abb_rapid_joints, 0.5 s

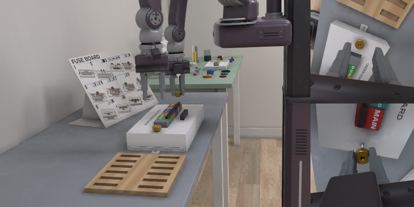R joints -43 29 57 83 1 12 -69, 298 38 113, 0 0 -100, 93 37 0, 25. L joints 43 53 -13 135 2 5 -123, 292 407 181, 0 0 -100, 98 21 0, 40. Torso joints 855. Base. Camera -21 1541 427, 26 -94 -22, -97 -25 -6
T_ROB_R: MoveAbsJ [-43.5,28.9,56.7,82.6,0.8,11.8,-69.2], vmax, fine, tool0;
T_ROB_R: g_MoveTo 25.4;
T_ROB_L: MoveAbsJ [43.2,53.4,-13.4,134.7,1.8,5.0,-122.8], vmax, fine, tool0;
T_ROB_L: g_MoveTo 40.4;
Set_torso [854.8];
Set_base [0.0,0.0,0.0];

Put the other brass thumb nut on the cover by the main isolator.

T_ROB_R: MoveAbsJ [-43.4,31.3,57.1,80.9,0.9,10.5,-69.3], vmax, fine, tool0;
T_ROB_R: g_MoveTo 0.0;
Set_base [0.0,0.1,0.0];
